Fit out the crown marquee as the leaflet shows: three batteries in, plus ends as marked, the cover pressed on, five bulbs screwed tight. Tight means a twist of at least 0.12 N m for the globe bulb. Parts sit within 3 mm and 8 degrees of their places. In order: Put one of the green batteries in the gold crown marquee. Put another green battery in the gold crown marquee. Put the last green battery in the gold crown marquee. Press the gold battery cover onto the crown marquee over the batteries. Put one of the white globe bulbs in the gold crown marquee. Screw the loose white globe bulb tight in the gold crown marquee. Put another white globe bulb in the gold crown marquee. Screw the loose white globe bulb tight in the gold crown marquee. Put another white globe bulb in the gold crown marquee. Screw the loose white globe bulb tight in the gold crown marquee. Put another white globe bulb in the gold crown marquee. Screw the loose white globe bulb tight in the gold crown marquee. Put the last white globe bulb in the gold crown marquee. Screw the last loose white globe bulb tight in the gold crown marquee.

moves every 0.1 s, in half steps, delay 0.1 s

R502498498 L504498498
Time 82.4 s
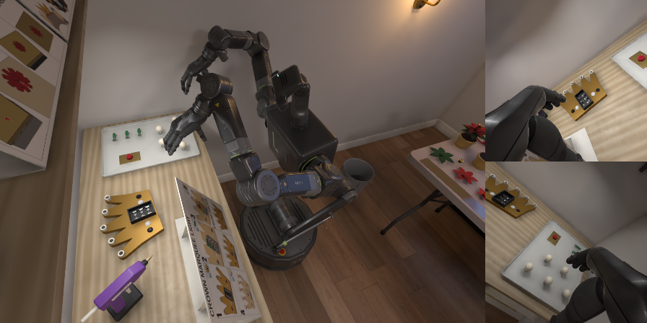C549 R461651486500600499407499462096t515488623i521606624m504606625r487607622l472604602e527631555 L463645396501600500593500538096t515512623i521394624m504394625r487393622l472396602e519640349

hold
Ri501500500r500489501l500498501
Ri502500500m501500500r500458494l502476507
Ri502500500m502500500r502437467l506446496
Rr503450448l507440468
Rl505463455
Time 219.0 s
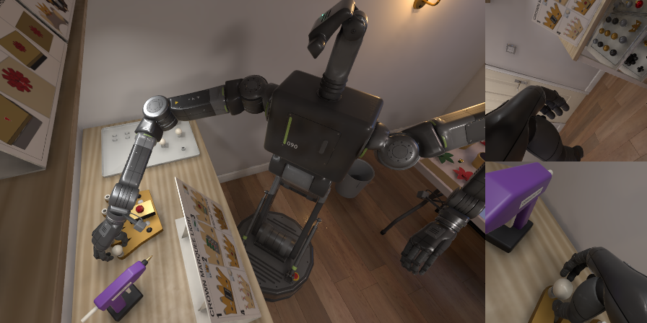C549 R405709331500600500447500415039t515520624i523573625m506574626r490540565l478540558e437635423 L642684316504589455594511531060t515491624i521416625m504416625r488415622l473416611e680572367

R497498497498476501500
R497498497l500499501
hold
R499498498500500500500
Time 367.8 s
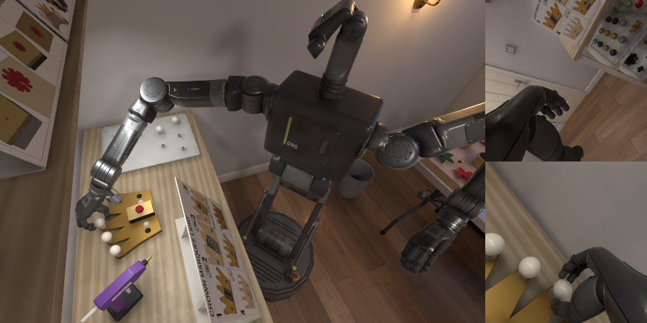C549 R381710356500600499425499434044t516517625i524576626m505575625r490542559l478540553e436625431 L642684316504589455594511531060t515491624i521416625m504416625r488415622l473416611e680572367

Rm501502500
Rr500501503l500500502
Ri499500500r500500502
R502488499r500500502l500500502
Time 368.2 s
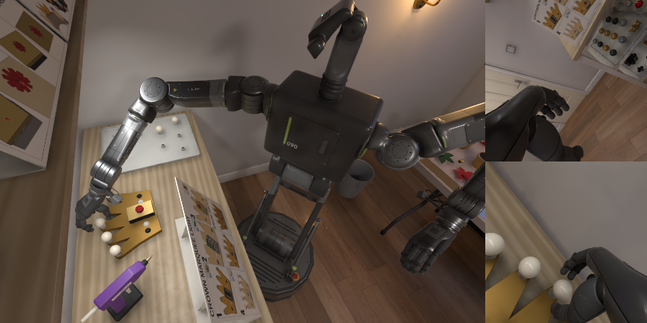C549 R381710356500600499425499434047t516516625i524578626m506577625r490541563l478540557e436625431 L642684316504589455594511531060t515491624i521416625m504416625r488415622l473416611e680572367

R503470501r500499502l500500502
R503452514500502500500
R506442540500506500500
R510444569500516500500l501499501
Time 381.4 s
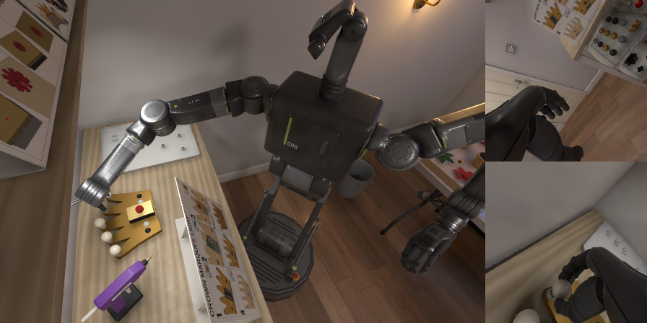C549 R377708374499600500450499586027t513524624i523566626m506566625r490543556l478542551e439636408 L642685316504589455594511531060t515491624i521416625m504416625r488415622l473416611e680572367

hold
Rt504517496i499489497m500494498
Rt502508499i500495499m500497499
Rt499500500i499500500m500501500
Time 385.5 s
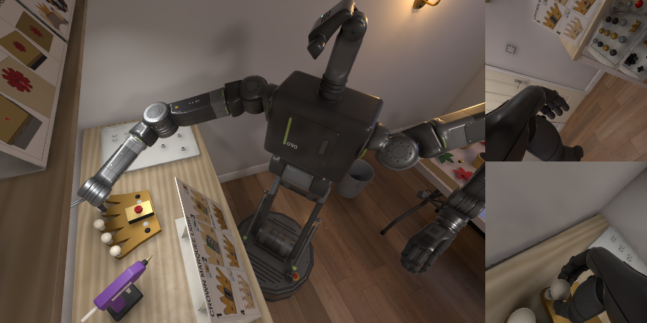C549 R377709374499600500446499584026t514521624i524564625m507560625r490540559l479539553e440640409 L642685316504589455594511531060t515491624i521416625m504416625r488415622l473416611e680572367

R500498500500508500500t504519496r500501498
Rt504517496i498492498m499492497r500501499l500501499
hold
Rt502512498i499495499m500495498
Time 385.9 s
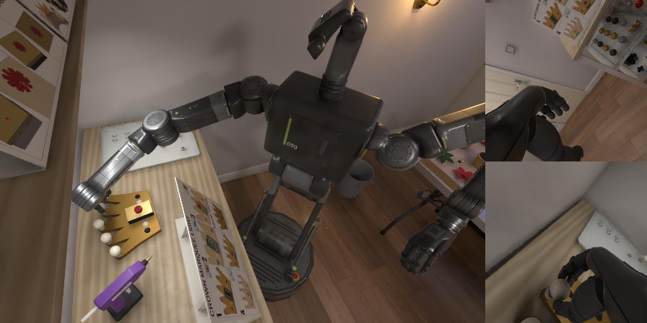C549 R377709374499600500453499588026t515521625i524564625m506560625r490541557l479541552e440640408 L642684316504589455594511531060t515491624i521416625m504416625r488415622l473416611e680572367

Rt500503500i500499500m501499500l500499500
R497498499t499500500i501500500m501501500r500499500l500499501
R497500499t499499500i500501500m500502500
R497500499500488500500t499499500i500502500m500503500
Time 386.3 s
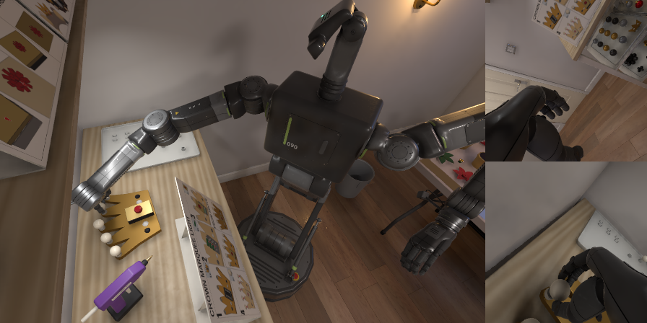C549 R377709374499600500453499588030t515519625i524565626m506561626r491541557l478540552e440640407 L642685316504589455594511531060t515491624i521416625m504416625r488415622l473416611e680572367

R497500497500454500500t500498500i500503500m500503500e486486554
R497500499500422500500t500495499i500507499m500509499r500500502l501500502
R500500500500406500500t500497499m500510499r500500504
R502500499500402500500t500501500i500505500m500508500r500499504l501499505
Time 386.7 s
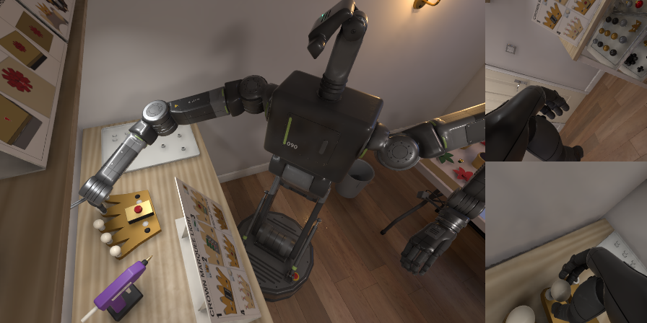C549 R376709373499600500413499549042t514515624i524572625m506572625r491540560l479540554e438637423 L642685316504589455594511531060t515491624i521416625m504416625r488415622l473416611e680572367

R501500497500400500500t501504500r500500505l500499504
R501500497500400500500t501505500l500500504
R501500497500398500500r499501503l500500502e503470571
R501498497499404498500r499500502l500500502
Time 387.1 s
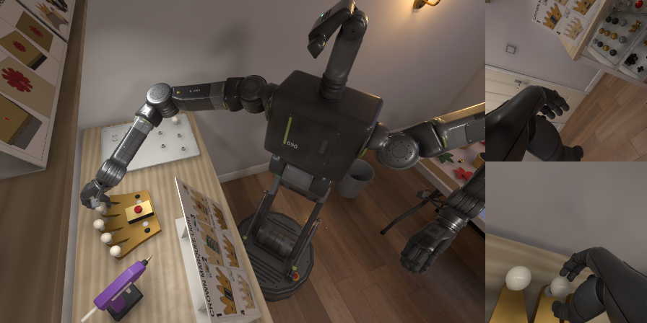C549 R377709373499600500401499488039t515520624i524573625m506573625r490540564l479539558e438632440 L642684316504589455594511531060t515491624i521416625m504416625r488415622l473416611e680572367

R499498496499418498500i499500500r500500502
R497498497498432501500
R499498496498442501500
R497496499498458501500
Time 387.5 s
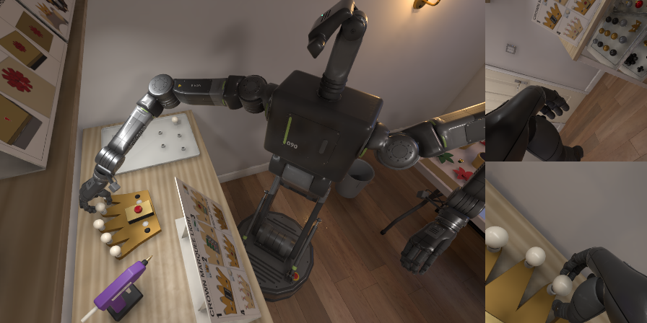C549 R377709373499600500423499437039t515520624i523574625m506573625r490540566l479539560e438629445 L642684316504589455594511531060t515491624i521416625m504416625r488415622l473416611e680572367

hold
hold
hold
R500500494t500503500i500496500m500496500
R497500492t500504500i500495500m500495500e497494492
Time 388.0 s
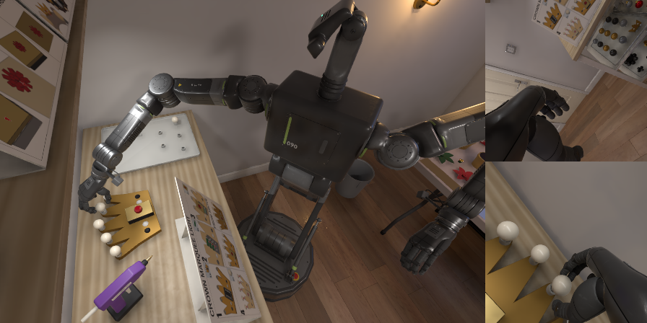C549 R376709373499600499425499434037t515521624i523573625m506573626r490540566l479539560e439629445 L642684316504589455594511531060t515491624i521416625m504416625r488415622l473416611e680572367

R497498491t500504500i500495500m500494500
R497496492t500504500i501500500m500495500
Rt500499500i500501500m500494500
R501498496500506500500m500494500
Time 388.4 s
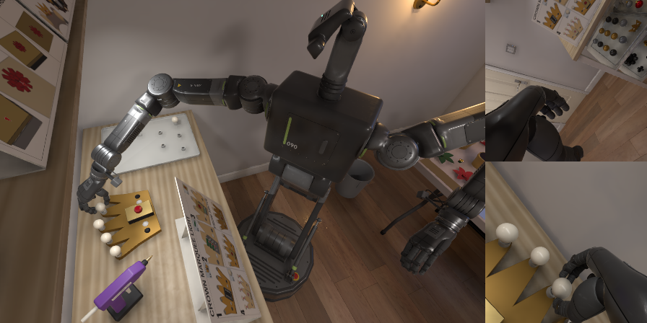C549 R376709372499600499425499434031t515523625i524570625m506566626r490540566l479539560e438629444 L642684316504589455594511531060t515491624i521416625m504416625r488415622l473416611e680572367

R501500496500526500500t500505499i500497500m500498499e503512501
R501500497502548499500t501513498i500494499m500497498r500500498l500500498
R502500499500562500500t502519496i499491498m500494497r500500497l501500497e504526494
R501498497500576500500t503518496m499492497
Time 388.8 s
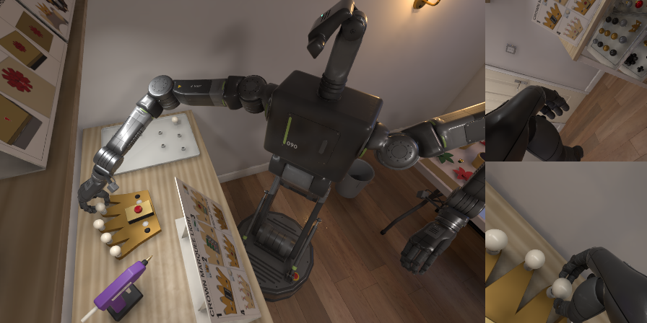C549 R376709372500600499409499458028t514524624i524568625m507566626r490540564l479539558e438632444 L642684316504589455594511531060t515491624i521416625m504416625r488415622l473416611e680572367

R499498498500592500500t503518495i499492498m499490496r500500497l501501497
R499498496501600502500r500500497
R499498496501602502500l500500498
R499498496501602502500m500492497r500500497l500500498
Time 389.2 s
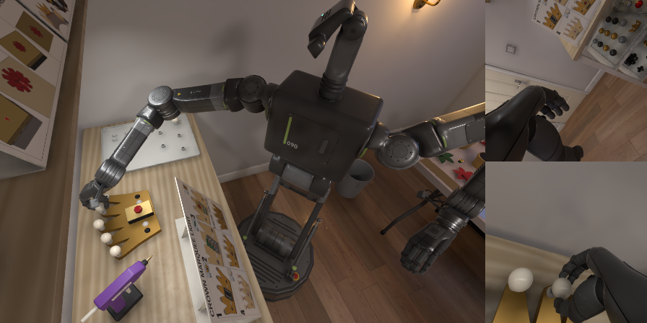C549 R376709372499600499403499524027t514525624i524567625m506565625r491540561l479540555e438638432 L642685316504589455594511531060t515491624i521416625m504416625r488415622l473416611e680572367

R499498498502600499500
R500498500502600499500r500501497l500501498
R500498500502596499500
R503496501503566501500
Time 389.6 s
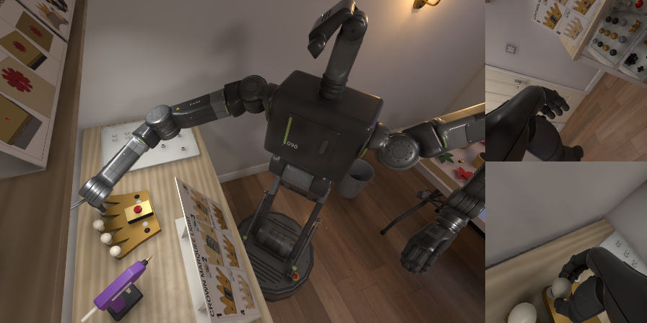C549 R377709372499600500447500585027t514525624i524567625m506565625r491541558l479541552e441643411 L642685316505589455594511531060t515491624i521416625m504416625r488415622l473416611e680572367

R503496501503530501500t504518496r499501499l500501499
hold
hold
Rt503516496r500501499l500501499
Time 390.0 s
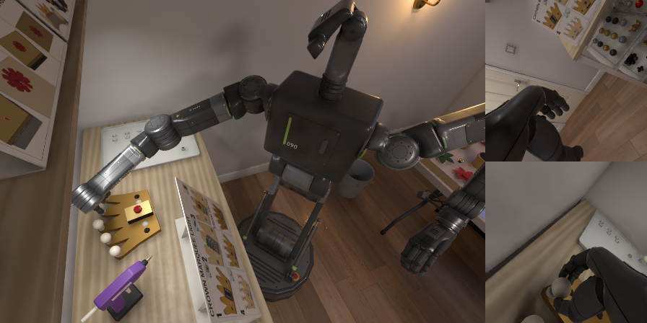C549 R377709373499600501452499588027t515525624i524567625m506565625r490542557l478542552e442643406 L642684316505589455594511531060t515491624i521416625m504416625r488415622l473416611e680572367

Rt503513497i499494499m500494498
Rr500501499
R497496499t502513497
hold
R498496501t502514497
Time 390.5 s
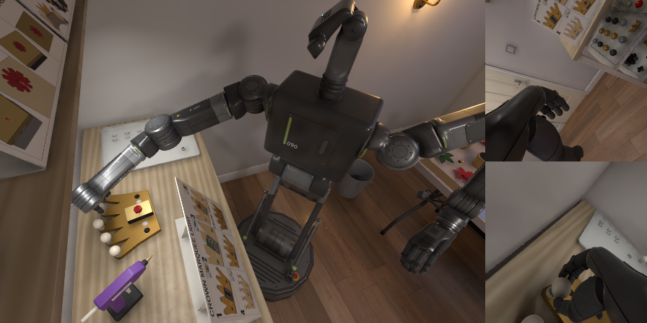C549 R377709373499600501452499588027t515525624i524568626m506565626r490543556l478542551e442643406 L642685316504589455594511531060t515491624i521416625m504416625r488415622l473416611e680572367

hold
Ri499493498m500493497
hold
Rt501509498i499496499m500496498
Rt500502500i500499500m500499500
R499496498500498500500t500499500i500501500m500501500
Rt500499500i500502500m500502500
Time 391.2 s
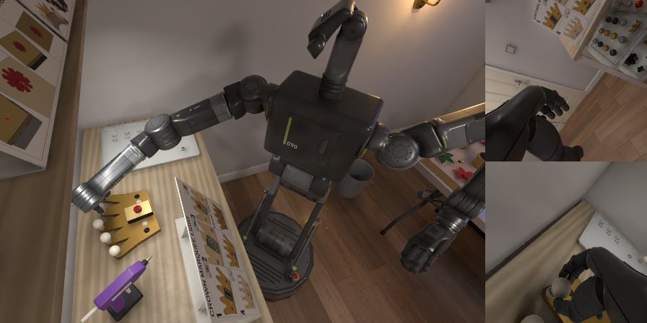C549 R377709373499600501452499588029t515523625i524568626m506565626r490543556l478542551e442643406 L642685316504589455594511531060t515491624i521416625m504416625r488415622l473416611e680572367

R499496498500486500500t500499500i500502500m500502500e491492522
R497498499500452500500t500498500i500503500m500503500
R498498501500420500500t500496500i500504500m500507500r500499502l500499502
R501500502499404498500t500498500r500499504
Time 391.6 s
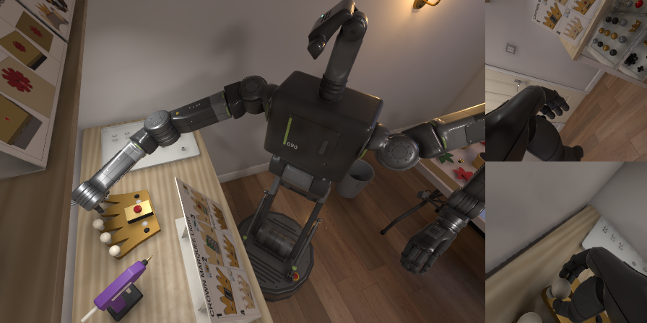C549 R376708373499600501434498575034t515521625i524571626m506569626r490543556l478542551e439641418 L642685315504589455594511531060t515491624i521416625m504416625r488415622l473416611e680572367

R502500499499400498500m500503500r500497505l501498505
R501500497500400500500r500499506l501497504
R501500497500400500500r500500504l501498505e500468583
R501502497500400500500r500501503l500499504
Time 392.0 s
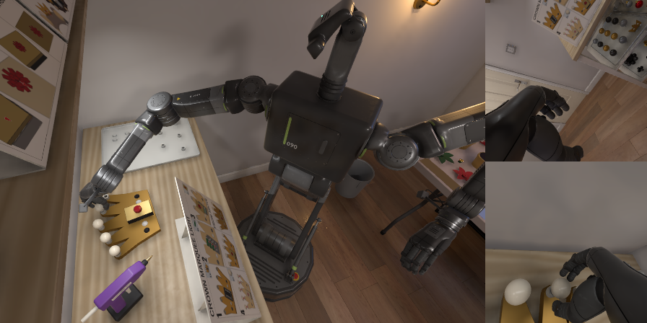C549 R376708372499600500400499504039t515520625i524574626m506573626r490540563l479539557e438636437 L642684316504589455594511531060t515491624i521416625m504416625r488415622l473416611e680572367

R501500497500404500500i500499500r500500502l500500502
R501500497500416500500r500500502l500500501
R499498498497428499500e498480518
R497500497497440499500r500500501
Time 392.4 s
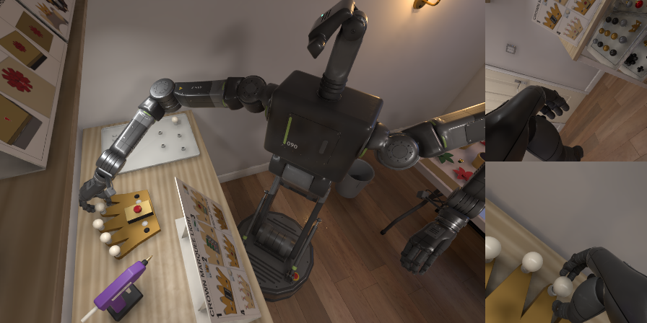C549 R377709372500600500416500445039t515520625i524573626m506574626r490541565l478539559e439632445 L642684316504589455594511531060t515491624i521416625m504416625r488415622l473416611e680572367

R495498498498464501500
hold
R499498498500498500500
hold
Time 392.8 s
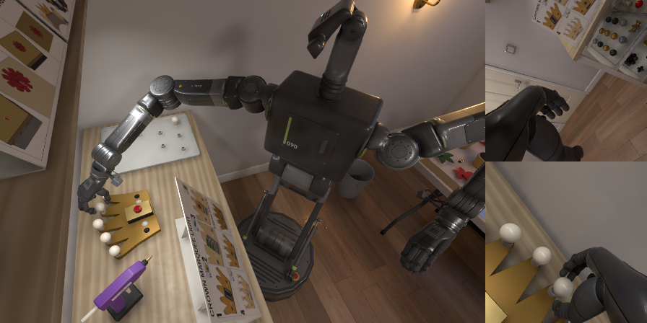C549 R376709372499600499426499433039t515520625i524573626m506573626r490541566l478539559e439631446 L642684316504589455594511531060t515491624i521416625m504416625r488415622l473416611e680572367

hold
R497498497t500506500i500494500m500494500
hold
R495500498t500506500i500493500m500494500
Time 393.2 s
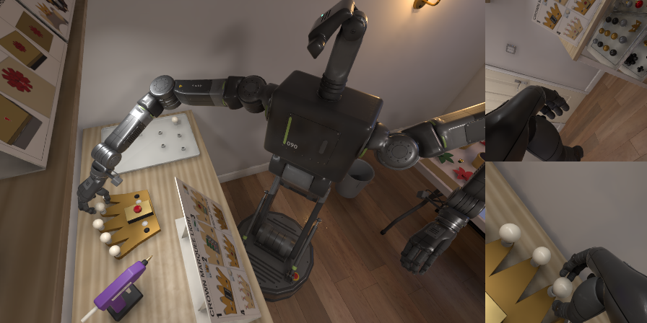C549 R376708372499600499426499433033t515523625i524570626m506570626r490541566l478539559e439631445 L642684316504589455594511531060t515491624i521416625m504416625r488415622l473416611e680572367

R495500498t500501499i499499499m500494499
Rt501507499i499496499m500497499
R497500499500506500500t501515496i499493498m500496497r500500497l501501498
R499500498500528500500t501520495i499491498m500494497e503510503
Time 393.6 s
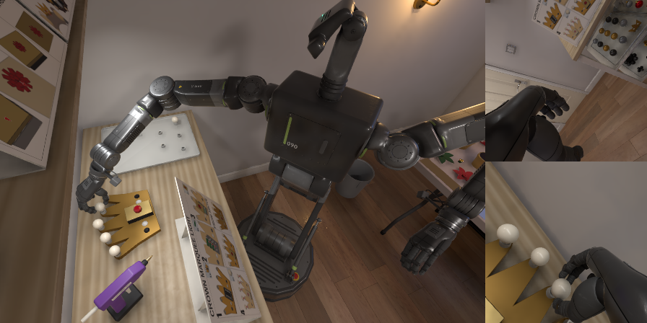C549 R375708372500600499426499433029t515523625i524568625m506566626r490541566l478539559e439632445 L642684316504589455594511531060t515491624i521416625m504416625r488415622l473416611e680572367

R499498498500550500500r500500497l501501497
R499498498500566500500t502519495i498491498m500494498r500500497e503528490
R499500498500580500500l500500498
R498500501501592502500r500500497l500500498
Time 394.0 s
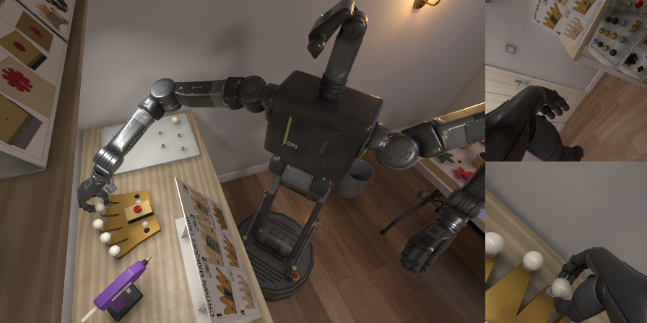C549 R376709372500600499404499473027t514525624i524567626m506566625r490541561l479540556e439636443 L642685316504589455594511531060t515491624i521416625m504416625r488415622l473416611e680572367

R497500499501598502500
R497500499502602499500r500501497l500501498
R497500499502602499500
R499500498502600499500r500501498l500501498
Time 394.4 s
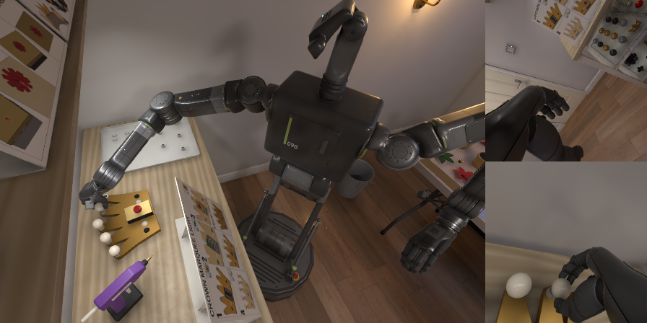C549 R376709373499600500410499543027t513525624i524567626m506566625r490541558l479541553e440643428 L642685316504589455594511531060t515491624i521416625m504416625r488415622l473416611e680572367

R500500500500596500500
R500500500500592500500t504519495r499501498l500501498
R500500500502564499500
hold
